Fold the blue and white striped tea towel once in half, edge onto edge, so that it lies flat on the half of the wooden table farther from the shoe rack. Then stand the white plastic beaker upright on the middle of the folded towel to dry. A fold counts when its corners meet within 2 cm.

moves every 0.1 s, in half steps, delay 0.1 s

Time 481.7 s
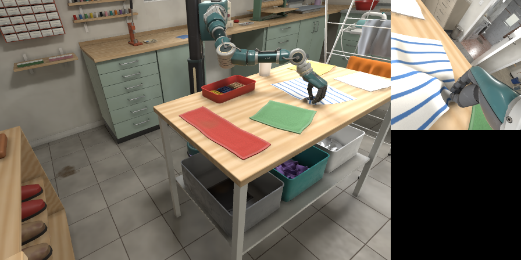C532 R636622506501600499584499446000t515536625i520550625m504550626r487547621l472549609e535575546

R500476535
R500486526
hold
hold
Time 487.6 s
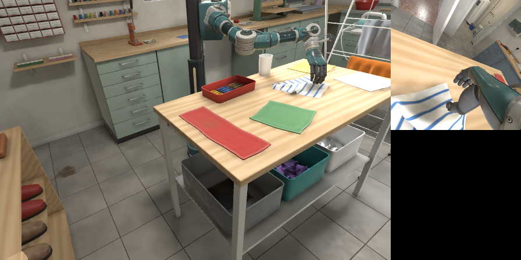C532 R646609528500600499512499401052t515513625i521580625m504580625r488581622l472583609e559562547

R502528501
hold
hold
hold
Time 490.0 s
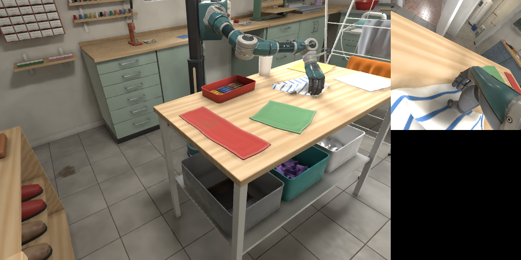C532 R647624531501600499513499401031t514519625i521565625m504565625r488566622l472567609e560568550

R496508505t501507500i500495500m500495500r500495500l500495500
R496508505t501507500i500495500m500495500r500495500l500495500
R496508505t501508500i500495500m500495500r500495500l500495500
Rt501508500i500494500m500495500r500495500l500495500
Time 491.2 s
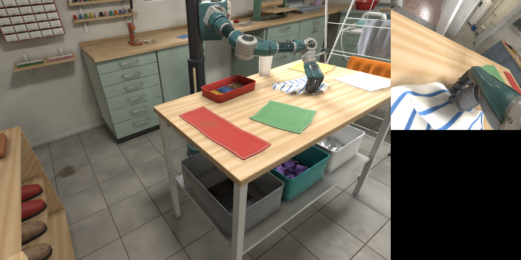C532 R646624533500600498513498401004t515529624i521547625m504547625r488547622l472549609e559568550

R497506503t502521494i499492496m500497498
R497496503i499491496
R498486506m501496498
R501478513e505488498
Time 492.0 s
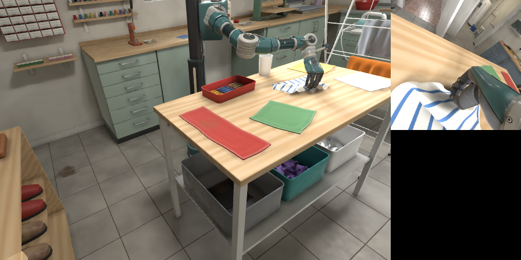C532 R647619539500600498513498401000t515533624i522548625m504548625r488547622l472549609e561567550

hold
hold
hold
hold
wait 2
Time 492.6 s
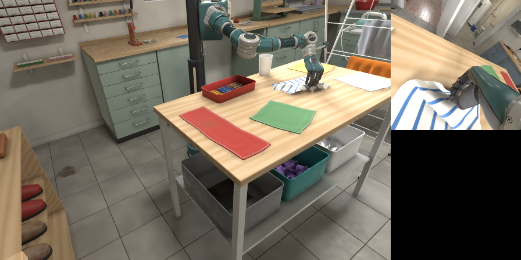C532 R648618540500600498513498401000t515533624i522548625m504548625r488547622l472549609e562567550

R501474518500508500500
R504450537500518500500
R510438557502524501500
R513444571502526501500
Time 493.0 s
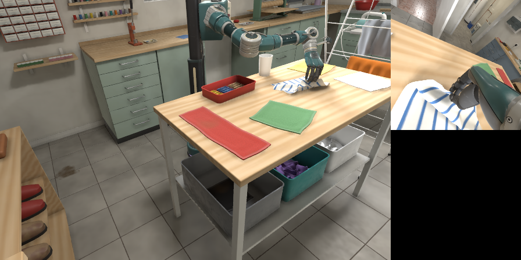C532 R649610546500600499503499400000t515533624i522548625m504548625r488547622l472549609e567565553

R513460584502528501500
R515480591500530500500e561490540
R515508591500530500500e560472537
R515526585500528500500e556468537
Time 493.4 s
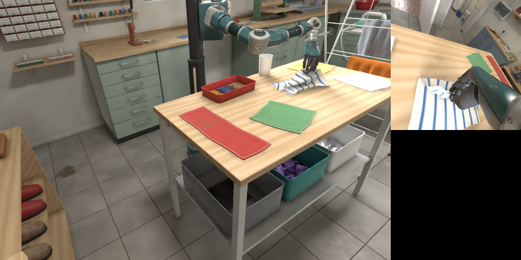C532 R652606564500600499482499402000t515533624i522548625m504548625r488547622l472549609e579563560

R512544573502526501500e548488540
R509552559502524501500e539506541
R506550542502520501500e529510534
R502540529502514501500e520504524
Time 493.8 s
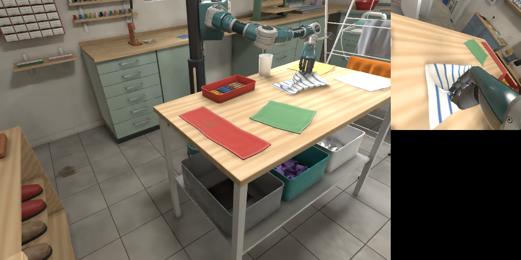C532 R654615575500600499466499406000t515533624i522548625m504548625r488547622l472549609e586562567

R500522515500508500500e511500514
hold
hold
hold
Rt499503500i499502500m500504500r500504500l500503500
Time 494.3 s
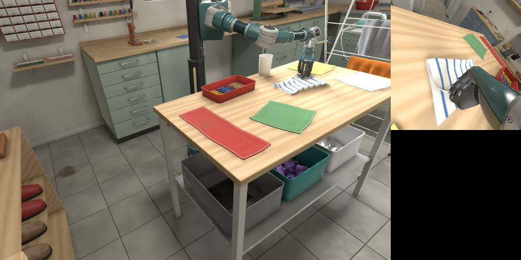C532 R655619578500600500461500408000t515533624i522548625m504548625r488547622l472549609e589562570

Rt499506500i500503501
Ri500503501m500504500l498506502
Rt500508499i499503501m500504500r501504500l498506502
Ri499503501m500504500l498506502
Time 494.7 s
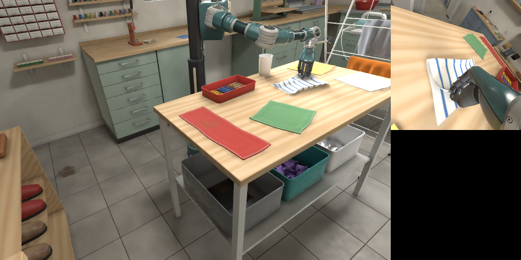C532 R655619578500600500462500408001t514537624i522553626m504554625r488552622l471555611e589562570

Rt501506499i499503501m500504500r501504500l499507501
Ri499503501m500504500r501504500l499507501
Ri499503501m500504500l499507501
Ri499503500m500504499r500503500l499507500
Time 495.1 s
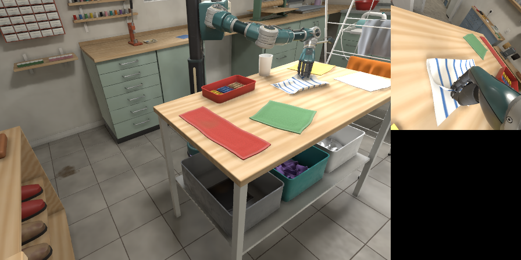C532 R655619578500600500462500408002t515542624i521558628m504559625r489557622l469564612e589562570

Ri499503500m500504499r500503500l500507500
Ri500503501m500504500r500504500l500507500
Ri500503501m500505501r500504500l500507500
Ri500503500m500505501r500505500l500507499
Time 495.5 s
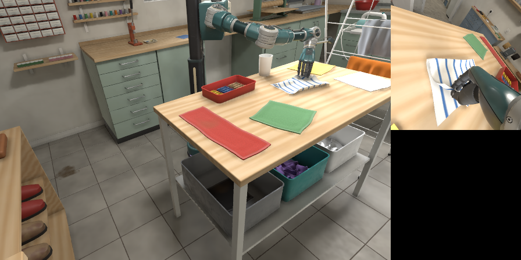C532 R655619578500600500462500408004t515543623i520562628m504563625r489560622l469572612e589562570

R498498504i500503501m500505501r500505501l500507499
R498496504i500503501m500505501r500505501l501507499
R498490504m500505500r500505501l501507499e503486499
R500482504i500503500m500505500r500505500l501507498e503476497
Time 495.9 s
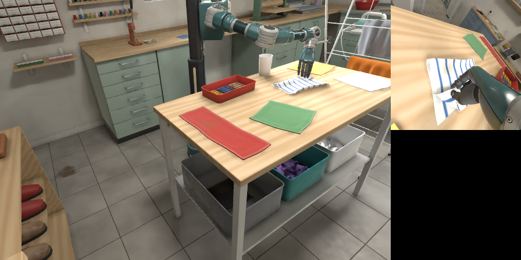C532 R655618578500600500462500408010t515543623i520565629m504571626r489567623l470582611e589561570

R500472509i500503500m500505500r499505500l501507498e505470498
R503464514m500506500r499505500l502505499e508466501
R505460519i500504500m500506500r499505500l503501500e514466508
R508466521m500506500r500505500l502501500e513462510
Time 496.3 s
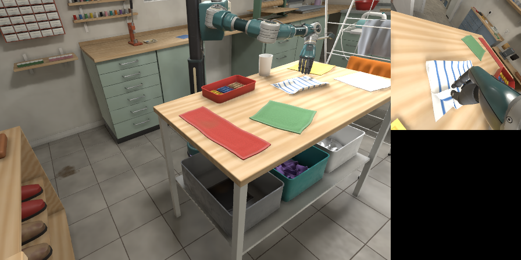C532 R655613579500600500462500408012t515543623i520563628m504577626r488573623l471589609e590556570

R505478518i500504501m500506500r500505500l501503499e509468508
R502488510i500504501m500506500r500506500l500503499e508486508
Rm500506500r500505500
Ri500503501m500506500r500505500
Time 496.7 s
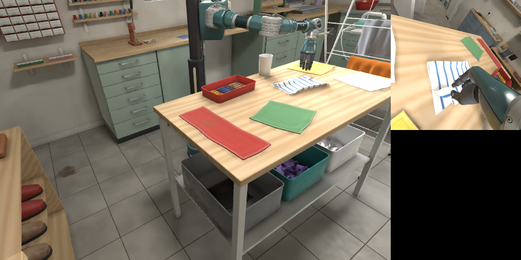C532 R656609582500600500461500408017t515543623i520566629m504584626r488580623l473591608e592550571

Rr500505499
Rr500505499
Ri500503500r500505499
Ri500503500r499505499
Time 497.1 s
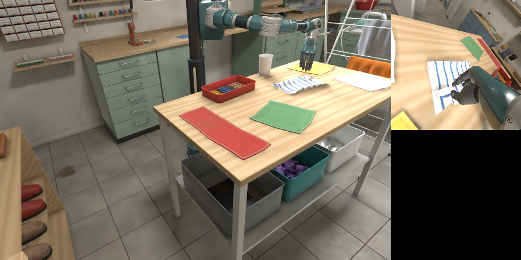C532 R656609582500600500461500408021t515543623i520569629m504589626r488587622l473591608e592550571

Ri500503500
Ri500503500r500502500
Ri500503500
Ri500503500
Ri500503500
Ri500503500
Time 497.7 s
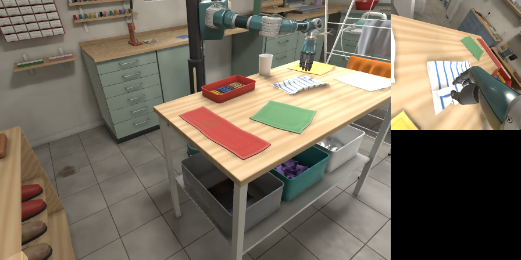C532 R656609582500600500461500408024t515543623i520576629m504589626r488590622l473591608e592550571

Ri500503500
Ri500503500
Ri500503500
Ri500503500
Ri500503500
R497500501501500498500t500501499i500503499
R489506491503502497500i500503499e492496488
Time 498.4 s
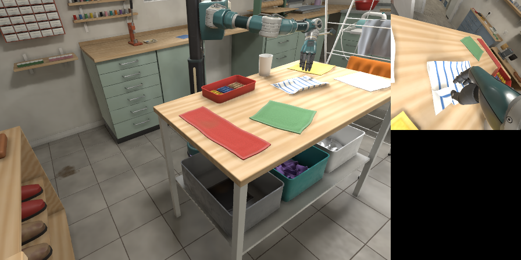C532 R656609582500600500461500408027t515543623i520581629m504589626r488590622l473591608e592550571

R481516479505506498500i501503500e486494481
R485534480i501503500e487500485
R491550492i500503499
R497552501i500503499
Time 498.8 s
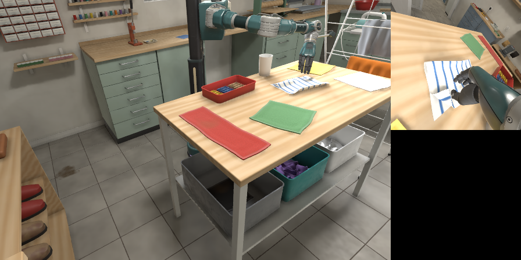C532 R654615578501600503459503409028t516544622i521585628m504589626r488590622l473592608e590551568

R498546504i500503499
R498536504i500503499
R497526503i500503499
R497514501i500503499
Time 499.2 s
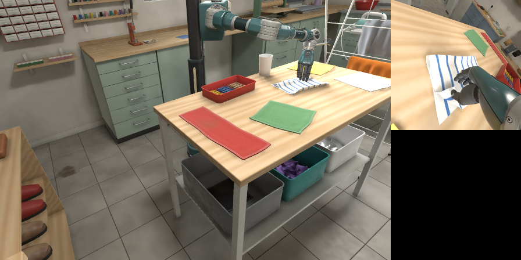C532 R654624579501600503459503409030t516544622i521588627m504589626r488590622l473592608e590555569

hold
hold
Ri500501499
Rt499492501
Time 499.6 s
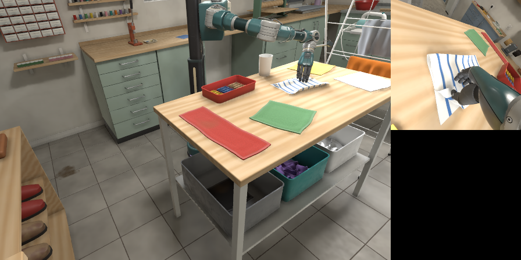C532 R654624579501600502459502409030t516544622i521589626m504589625r488590622l473592608e590555570

Rt500492501
Rt498483504
Rt496482503
Rt496482503
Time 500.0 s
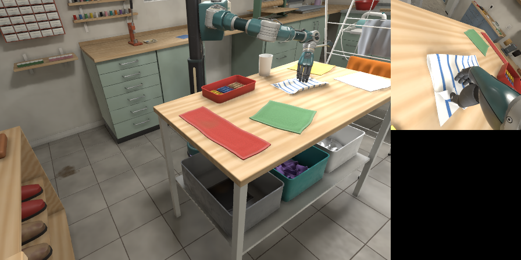C532 R654624578501600502459502409040t514534625i521589625m504587625r488590622l473592608e590555570

Rt497481502
Rt497481501m500503500
Rt498481501
Rt498481500
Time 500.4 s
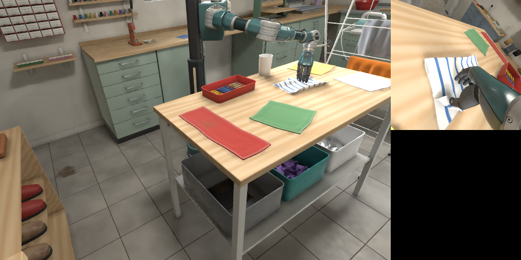C532 R654624578501600502459502409050t511523626i521590625m504587625r488590622l473592608e590555569

Rt498481499
Rt498481499
Rt498482498
Rt499485498
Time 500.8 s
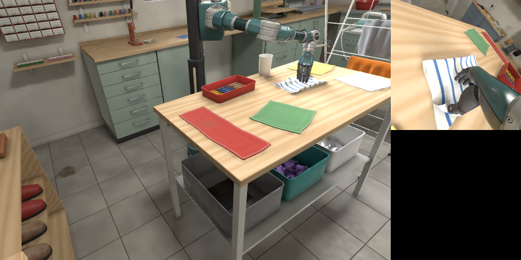C532 R654624578501600502459502409072t508502625i521590625m504588625r488590622l473592608e590555570

Rt499488497i500499500
Rt499490498
Rt499492498
Rt499494498
Rt499496498
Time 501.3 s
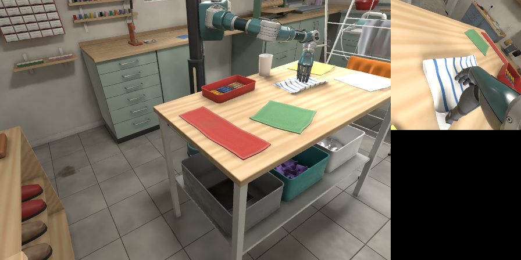C532 R654624578501600502459502409087t506488622i521590625m504588624r488590622l473592608e591555570

hold
hold
Rt501500501
Rt501501501
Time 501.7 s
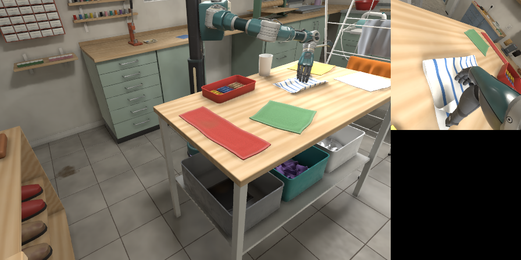C532 R654624578501600502459502409090t506484620i521590625m504588624r488590622l473592608e590555570

hold
Rt500499500
hold
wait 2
R497486501511500494500
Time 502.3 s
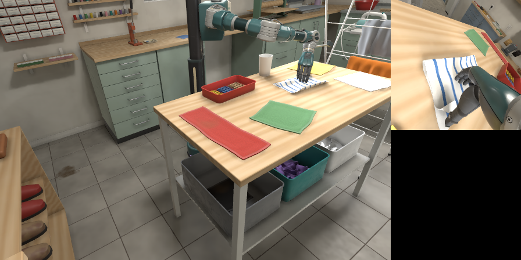C532 R654624578501600502459502409091t506483620i521590625m504588624r488590622l473592608e590555570

R497470501522500490500
R503462514528500486500
R508466536525500487500
R518476560522500490500e503492503
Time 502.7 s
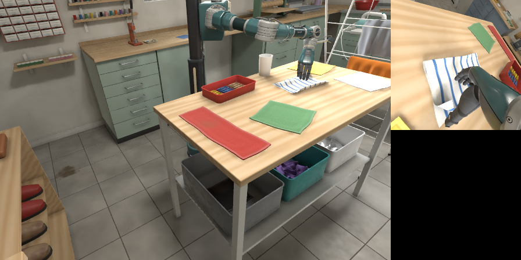C532 R655619581507598517460518410091t506483620i521590625m504589625r488590622l473592608e586554565

R523486571518500493500
R526494575511500496500
R523502571
R519508561501500498500
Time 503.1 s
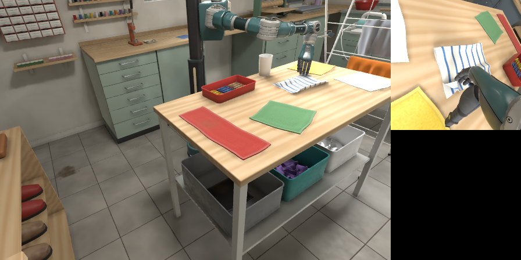C532 R660616595512596527461529413091t506483620i521590625m504589625r488590622l473592608e589553568

R514512548
R507516529
R503520514
R499516506
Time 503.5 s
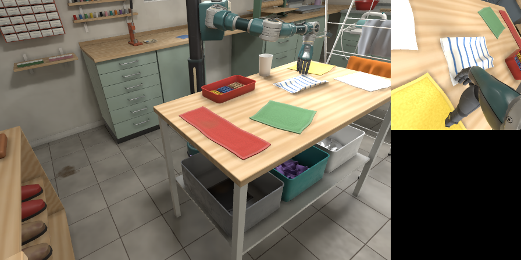C532 R663620604512596527461530413091t506483620i521590625m504589625r488590622l473592608e594556575

R498510504
R499498502
R499490502
R499476502
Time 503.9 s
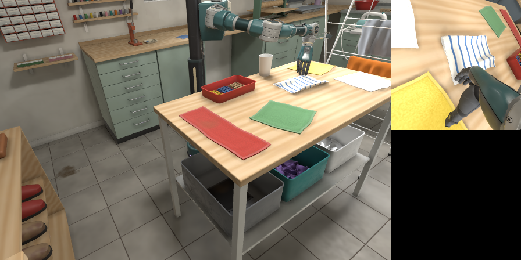C532 R663620604512596527461529413091t506483620i521589625m504589625r488590622l473592608e594556575

R497462503
R497444503e503470497
R497438503e502468496
R499456502e501478498
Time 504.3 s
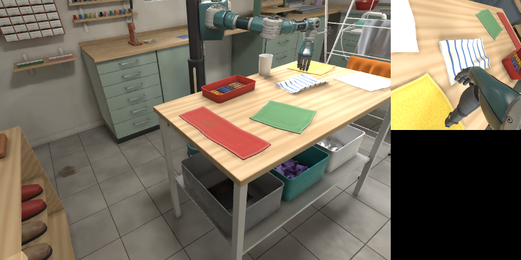C532 R663610604513596527461530413091t506483620i521589625m504589625r488590622l473592608e594551574

hold
hold
hold
hold
hold
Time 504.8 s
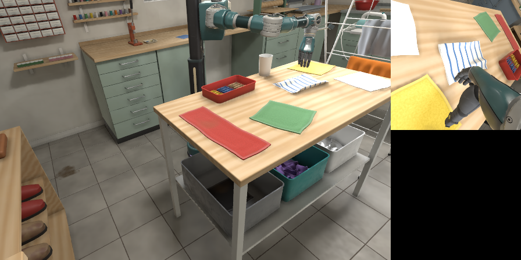C532 R663609604512596527461530413091t506483620i521589625m504589625r488590622l473592608e594550574

R498500504
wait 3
R473498486501486498500
R449498471500472496500
R433498458500466496500
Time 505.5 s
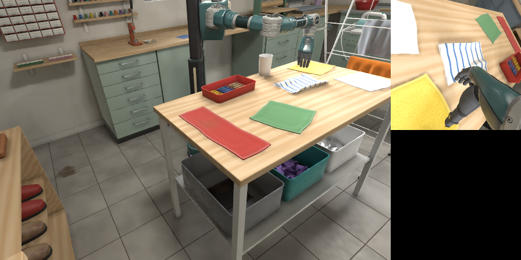C532 R658609601511595528470530410091t506483620i521589625m504589625r488590622l473592608e590550568

R432498460500464496500
R434500460500464496500
R434500460500462496500
R432498460500462496500e419490445
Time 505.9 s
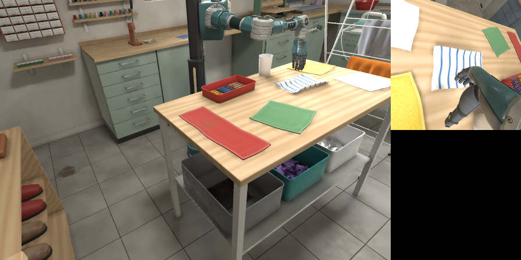C532 R644609592506595531496531405091t506483620i521589625m504589625r488590622l473592608e574549554

R432498460500462496500e410486446
R432498460501464494500
R432500460498464495500
R432498460498464495500
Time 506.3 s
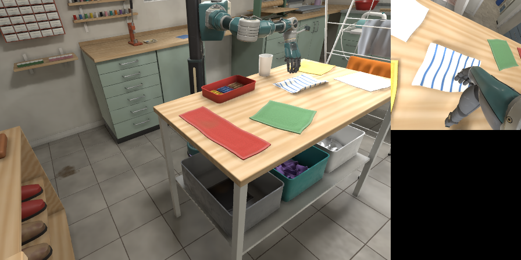C532 R631609584502595532520531407091t506483620i521589625m504589625r488590622l473592608e560548546

R434500462500464496500
R442510468500468496500
R452522479499474497500
R468534493500484500500
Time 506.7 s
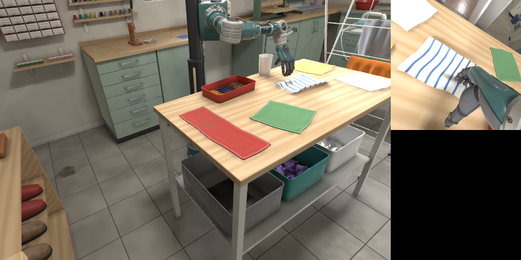C532 R617611576497595531545529415091t506483620i521589625m504589625r488590622l473592608e537547539

R485538504
R493534510
R495526511
R493520510
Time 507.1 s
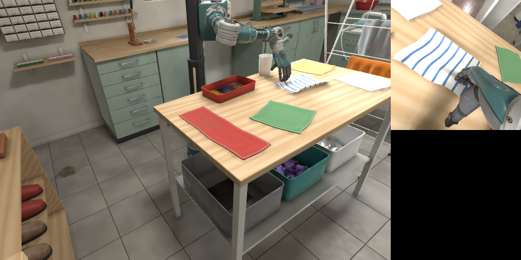C532 R615618577496595532547530417091t506483620i521589625m504589625r488590622l473592608e536549539

R494518508
R497516507
R498512506
R498506504
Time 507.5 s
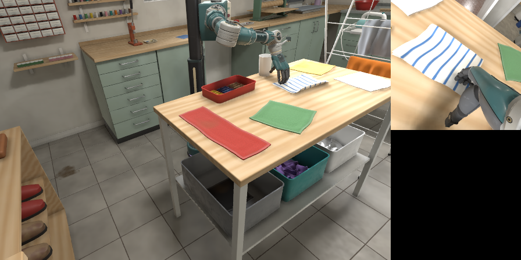C532 R615621578496595531547529417091t506483620i521589625m504589625r488590622l473592608e536550539

hold
R498498504
R498488504
R498474504e493484497
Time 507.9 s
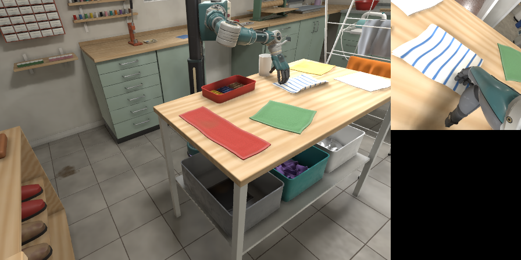C532 R615620578496595531547529417091t506483620i521589625m504589625r488590622l473592608e537550539

R497458503
R497442503
R498438504
R499458502
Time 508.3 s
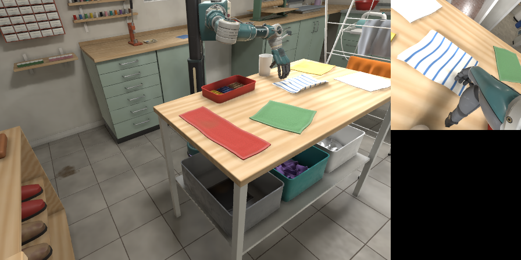C532 R614610578496595531547530417091t506483620i521589625m504590625r488590622l473592608e535546539

R499484502
R499498502500500500500
hold
hold
hold
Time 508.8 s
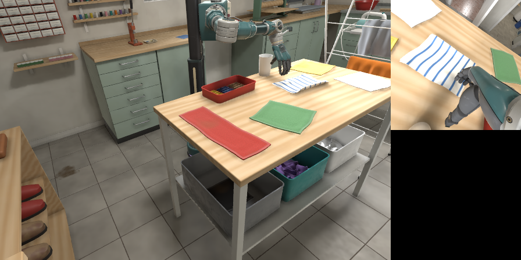C532 R615608578496595532547530417091t506483620i521589625m504590625r488590622l473592608e535546539

R497466501494504499500t509510504i500511500m500511500r500510500l500508496
R498430499487508499500t509505503i500516499m500516500r500517500l499513494
R499402506483512499500t507502502m500514500
R495400522480516502500
